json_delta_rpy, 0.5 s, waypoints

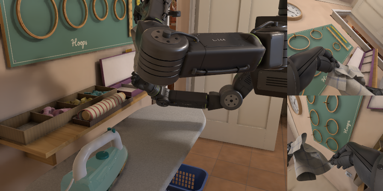R 563 53 1147, -18 81 56, 95 0 30, 0, tips 12 38 105, 18 44 106, 5 40 106, -10 38 103, -23 40 92. L 512 74 1337, 46 -49 -74, -50 54 -67, 0, tips 11 -51 97, 16 -38 102, 2 -46 105, -11 -41 103, -23 -43 92. Base. Camera 37 911 1366, 48 -82 -30, -87 -50 0

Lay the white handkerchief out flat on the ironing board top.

{"right": {"position": {"x": -4.3, "y": -10.8, "z": 13.9}, "rotation": {"roll": -19.2, "pitch": -1.7, "yaw": -5.6}, "thumb": {"thumb_x": 4.3, "thumb_y": 30.8, "thumb_z": -16.2}, "index": {"index_x": -2.0, "index_y": -19.4, "index_z": -9.1}, "middle": {"middle_x": -0.5, "middle_y": -10.0, "middle_z": -5.6}, "ring": {"ring_x": 0.0, "ring_y": 0.3, "ring_z": 0.0}, "little": {"little_x": -0.1, "little_y": 0.2, "little_z": 0.0}}, "left": {"position": {"x": -1.9, "y": 20.1, "z": -4.6}, "rotation": {"roll": 2.0, "pitch": 2.3, "yaw": 2.9}, "thumb": {"thumb_x": 4.4, "thumb_y": -8.8, "thumb_z": -5.8}, "index": {"index_x": 0.3, "index_y": 5.7, "index_z": -2.9}, "middle": {"middle_x": 2.2, "middle_y": 6.4, "middle_z": -3.3}, "ring": {"ring_x": 0.0, "ring_y": -0.6, "ring_z": 0.0}, "little": {"little_x": -0.1, "little_y": 0.1, "little_z": 0.0}}}
